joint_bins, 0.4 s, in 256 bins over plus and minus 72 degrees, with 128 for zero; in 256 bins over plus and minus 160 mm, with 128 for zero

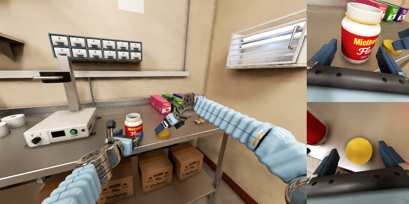R joints 12 -7 17 91 -1 60 154, 501 -245 926, 59 28 -76, 42 -91 0, 94. L joints 62 -37 83 119 123 20 71, 493 -70 929, 85 -50 -17, -51 -86 0, 94. Torso joints 254. Camera 60 -32 1205, 91 -31 -28, -33 -94 0

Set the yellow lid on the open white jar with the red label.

128 129 128 133 128 121 128 255 142 126 139 120 129 129 130 255 128
